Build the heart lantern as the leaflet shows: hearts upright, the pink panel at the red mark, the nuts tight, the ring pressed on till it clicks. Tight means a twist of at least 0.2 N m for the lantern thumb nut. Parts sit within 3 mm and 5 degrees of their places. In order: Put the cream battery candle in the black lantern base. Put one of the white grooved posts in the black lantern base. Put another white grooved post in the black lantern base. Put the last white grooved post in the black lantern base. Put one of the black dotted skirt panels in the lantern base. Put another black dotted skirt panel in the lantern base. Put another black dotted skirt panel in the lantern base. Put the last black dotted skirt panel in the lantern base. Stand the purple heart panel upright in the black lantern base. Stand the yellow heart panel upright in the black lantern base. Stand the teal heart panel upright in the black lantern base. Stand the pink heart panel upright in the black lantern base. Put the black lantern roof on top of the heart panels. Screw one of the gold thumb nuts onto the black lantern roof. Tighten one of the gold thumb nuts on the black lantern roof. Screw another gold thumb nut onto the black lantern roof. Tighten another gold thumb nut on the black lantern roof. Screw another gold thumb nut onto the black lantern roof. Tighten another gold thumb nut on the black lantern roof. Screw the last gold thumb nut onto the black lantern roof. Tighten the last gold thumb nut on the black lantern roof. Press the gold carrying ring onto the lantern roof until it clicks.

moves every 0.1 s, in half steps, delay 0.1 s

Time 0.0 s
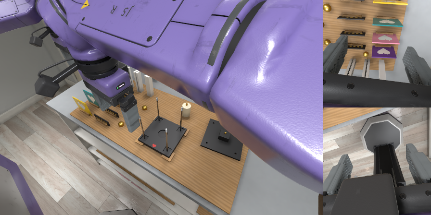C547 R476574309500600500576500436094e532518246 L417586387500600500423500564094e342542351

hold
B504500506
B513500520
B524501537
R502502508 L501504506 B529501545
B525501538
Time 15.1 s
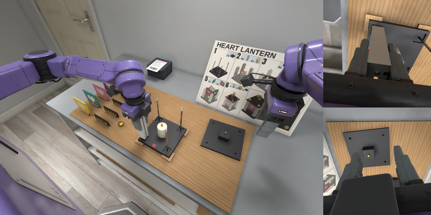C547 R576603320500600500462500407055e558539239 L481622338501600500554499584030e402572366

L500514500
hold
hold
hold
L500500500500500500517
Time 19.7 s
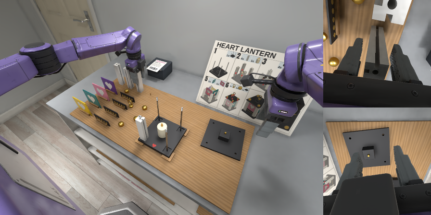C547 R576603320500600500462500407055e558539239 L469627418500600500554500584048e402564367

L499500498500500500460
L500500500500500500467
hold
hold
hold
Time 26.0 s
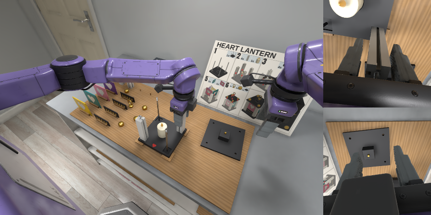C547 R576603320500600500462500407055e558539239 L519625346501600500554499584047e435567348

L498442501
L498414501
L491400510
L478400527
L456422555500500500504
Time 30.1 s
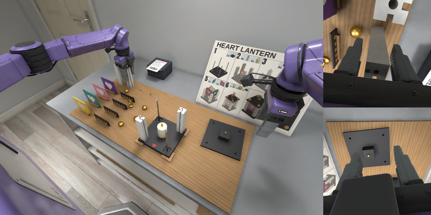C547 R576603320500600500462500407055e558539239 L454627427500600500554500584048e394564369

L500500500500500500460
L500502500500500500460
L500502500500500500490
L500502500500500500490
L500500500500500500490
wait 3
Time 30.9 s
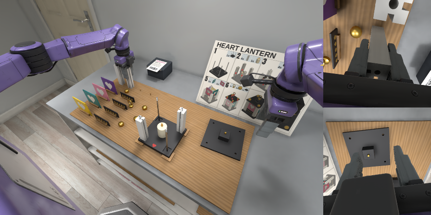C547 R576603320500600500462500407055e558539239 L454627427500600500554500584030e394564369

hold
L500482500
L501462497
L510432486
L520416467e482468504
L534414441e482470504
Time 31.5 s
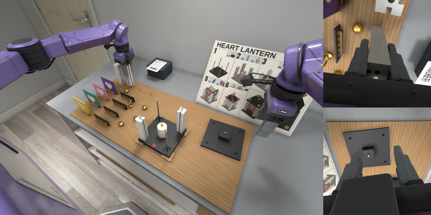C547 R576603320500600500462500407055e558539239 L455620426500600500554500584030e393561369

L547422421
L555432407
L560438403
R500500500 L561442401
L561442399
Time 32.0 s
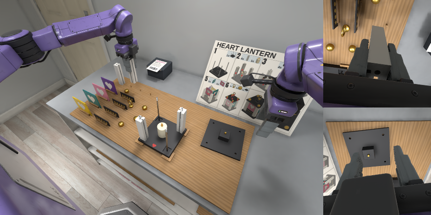C547 R576603320500600500462500407055e558539239 L467603407500600501554499584030e392554370

L561440399
L561440399
L561440401
L559442401
L559442401
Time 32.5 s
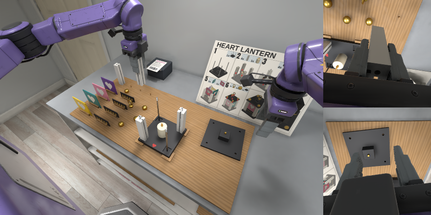C547 R576603320500600500462500407055e558539239 L480591386500600500554500584030e399548368

L559444399
L561450399
L561460399500502500500
L552474415
L540488434
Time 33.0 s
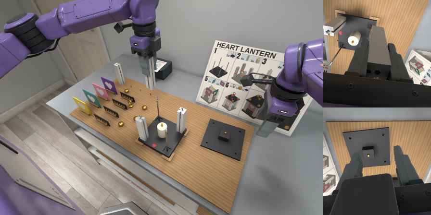C547 R576603320500600500462500407055e558539239 L493581365500600501554500584030e411543364

L523496464
hold
hold
hold
hold
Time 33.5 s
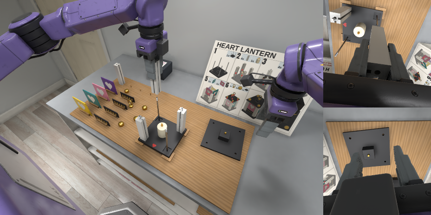C547 R576603320500600500462500407055e558539239 L496580361500600500554500584030e414543363

L498514501
L498530501
L498540501
L498538501499500498500
L498530501e498528505
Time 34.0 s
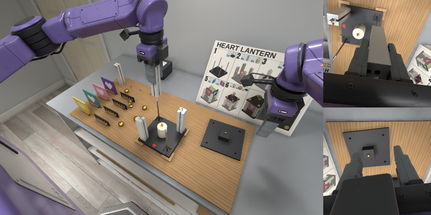C547 R576603320500600500462500407055e558539239 L496586361500600500554500584030e413546364

L500524500
L500514500
hold
hold
hold
L497518499
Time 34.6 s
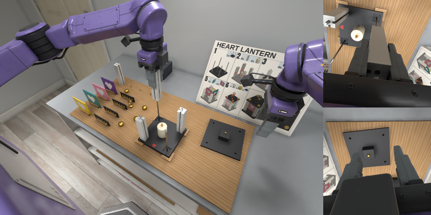C547 R576603320500600500462500407055e558539239 L496589361501600500554500584030e413550364

L500538500
L500568500
L500584500
L498596501
L498596501
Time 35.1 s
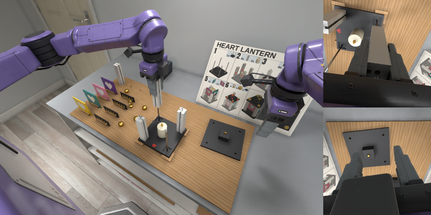C547 R576603320500600500462500407055e558539239 L496601361501600500554500584030e413555365

L500596500
L500592500
L500578500
L500558500
L500538500
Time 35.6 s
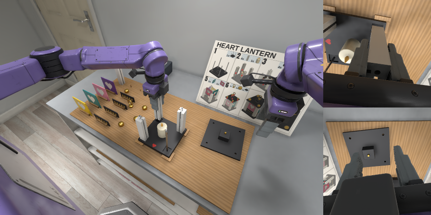C547 R576603320500600500462500407055e558539239 L496621361501600500554500584030e412567364

L500526500
hold
L500508500
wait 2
L500502500500500500517
hold
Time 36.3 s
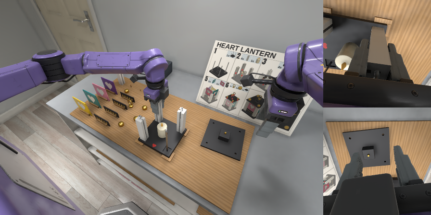C547 R576603320500600500462500407055e558539239 L496624361501600500554500584030e412569363

hold
hold
L500488500
L500468500
L500438500
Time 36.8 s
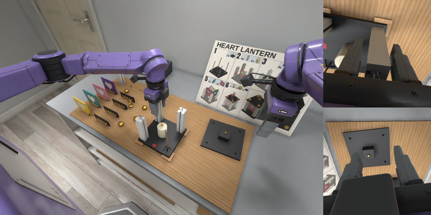C547 R576603320500600500462500407055e558539239 L496624361500600500554500584047e412569363

L498412501
L490400512500506500504
L477402530500518500500
L458428558500534500500
L438462585501550502497
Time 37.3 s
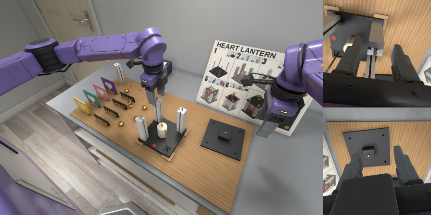C547 R576603320500600500462500407055e558539239 L495607362501600500557499582051e410560365

L423492603501558502500
L418506612501564502500
L418510612500564500500
L419510611500566500500
L419510611500566500500
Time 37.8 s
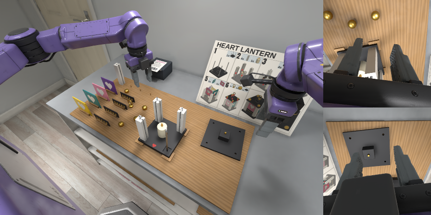C547 R576603320500600500462500407055e558539239 L477604385501600500588499548048e393553370

L419508611501566502500
L418508613501564502500
L418508612503564501500
L419510611502564499500
L419510611502566499500e484502502
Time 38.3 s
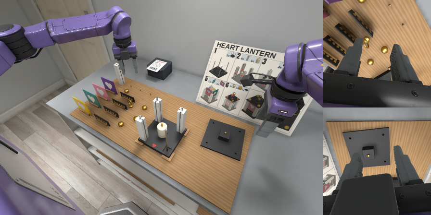C547 R576603320500600500462500407055e558539239 L460606409500600500600500502048e385551370

L419510611500566500500
L419510611501566502500
L426510600501558502500
L442506579503548501500
L462504552502532499500
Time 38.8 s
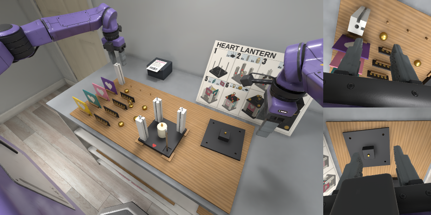C547 R576603320500600500462500407055e558539239 L444608430500600500591500460048e385551370

L482502526
hold
hold
hold
L500514500
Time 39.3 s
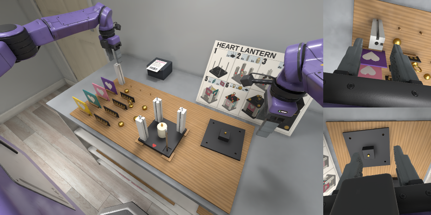C547 R576603320500600500462500407055e558539239 L439608437500600500585500447048e387551370

L500530500
L500552500500502500500
L501564502
L500572500
L500570500500502500500
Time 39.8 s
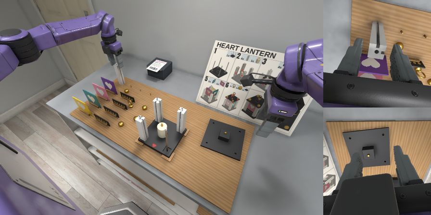C547 R576603320500600500462500407055e558539239 L439617437500600500584500446048e388555370

L500556500
L500540500
L500520500
hold
hold
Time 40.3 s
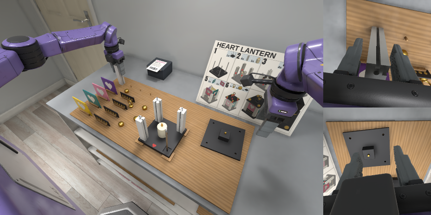C547 R576603320500600500462500407055e558539239 L439627437500600500584500446048e390560370

L500500500500500500460
L500500500500500500460
L500502500500500500460
L500502500500500500490
L500502500500500500490
L500502500500500500490
hold
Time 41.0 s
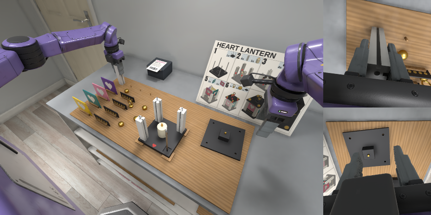C547 R576603320500600500462500407055e558539239 L439627437500600500584500446030e390560370

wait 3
L499482498
L502462495500498500500
L510432481500492500500
L523418458500484500500
L538424429500472500500
L550440405500464500500
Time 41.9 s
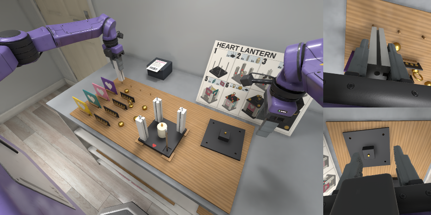C547 R576603320500600500462500407055e558539239 L441616433500600501587500451030e386555370

L557456394498458501500e472488500
L561462388498456501500
L563462387498456501500
L562462385498456501500
L562462385497456499500
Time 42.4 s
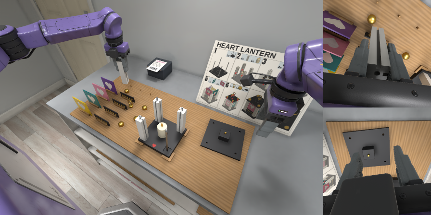C547 R576603320500600500462500407055e558539239 L455606408500600501598501482030e380551370

L562462385497456499500
L562462385497456499500
L562464385498456501500
L563462387500456500500
L563464387500456500500
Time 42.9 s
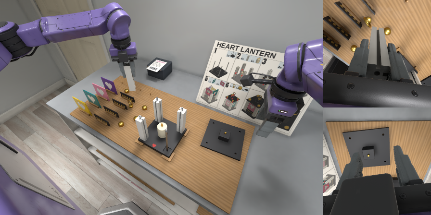C547 R576603320500600500462500407055e558539239 L467599387500600500599500512030e384549370

L563462387500456500500e556498494
L561462388498456501500e563500492
L561462388497456499500
L561462388499456498500
L561464388499456498500
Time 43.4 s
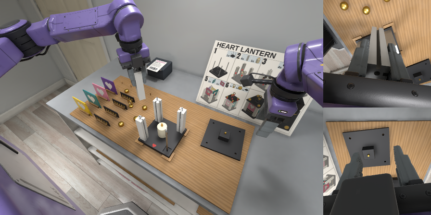C547 R576603320500600500462500407055e558539239 L482590361500600500589500546030e400548368

L561464388500458500500
L561462388500458500500
L561464388500456500500
L560468386499456498500
L560476390497456499500
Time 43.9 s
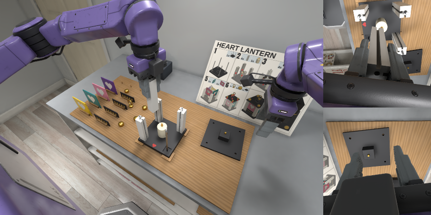C547 R576603320500600500462500407055e558539239 L495583339500600501571500570030e414546363

L551484407497464499500
L538492430498474501500
L520498461500486500500
L509500484
L501500497499498498500
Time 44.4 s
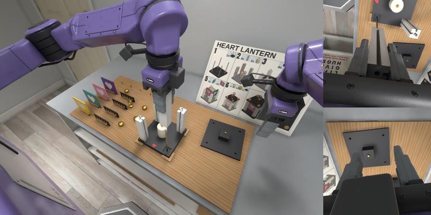C547 R576603320500600500462500407055e558539239 L504580323499600500555500584030e429545354

hold
L498500501
hold
L500502500
L498514501
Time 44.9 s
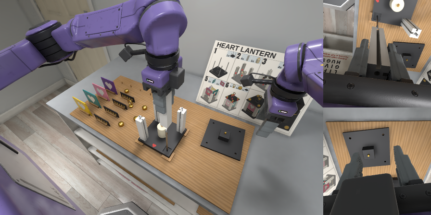C547 R576603320500600500462500407055e558539239 L504580323500600500554500584030e429546354

L499530503502500499500
L498538501
L500538500
L500530500
L500524500
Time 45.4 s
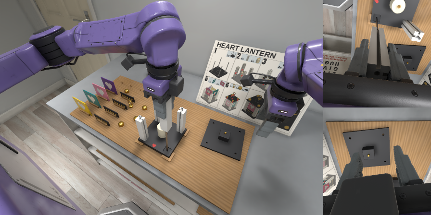C547 R576603320500600500462500407055e558539239 L504587323500600501554499584030e428550355

L498514501
hold
hold
hold
L500518500
L500538500
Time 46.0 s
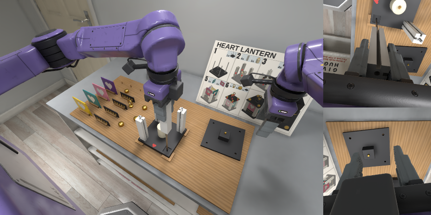C547 R576603320500600500462500407055e558539239 L504589323500600501554499584030e428552356

L500568500
L500584500
L498594501
L498596501
L500596500
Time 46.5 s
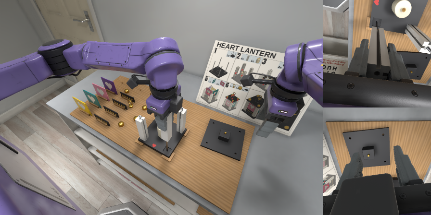C547 R576603320500600500462500407055e558539239 L504603323500600501554499584030e427560356

L500594500
L500578500
L498558501
L500536500
L500524500
